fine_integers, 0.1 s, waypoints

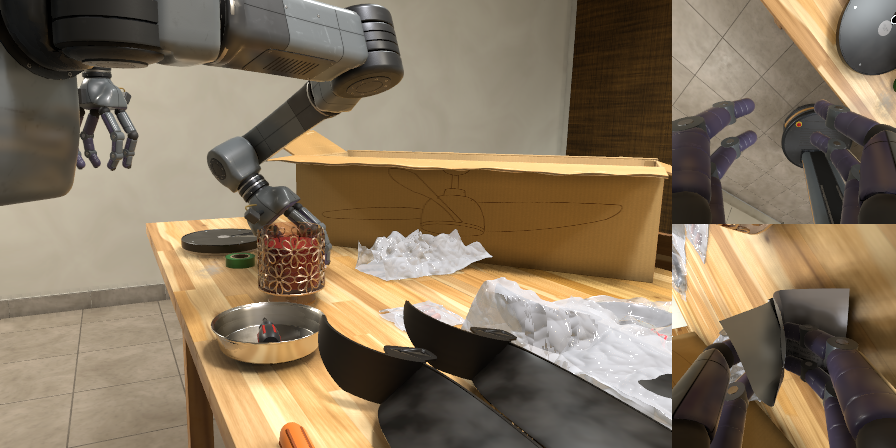R 586 -213 22, 6 -67 -74, -6 74 -67, 0, tips 22 -12 177, 22 6 177, -22 7 174, -22 -11 178. L 559 290 210, 0 0 -100, 0 -100 0, 69, tips 22 44 176, 22 -44 176, -22 -44 176, -22 44 176. Camera -379 -660 296, 91 38 -18, 39 -92 0
58598,-21291,2151,-1214,28988,-11178,0,2247,-1196,17723,2211,605,17663,-2211,699,17387,-2211,-1057,17804,55928,29019,20956,31393,7,27,6921,2214,4436,17599,2211,-4405,17596,-2211,-4413,17585,-2211,4401,17567

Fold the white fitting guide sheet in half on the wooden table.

58613,-21514,1731,-1260,29009,-11284,0,2225,1273,16475,2211,-2742,15738,-2211,-2097,15898,-2211,2517,15820,56023,28975,20990,31391,4,69,6958,2214,4459,17602,2211,-4436,17599,-2211,-4421,17589,-2211,4435,17570
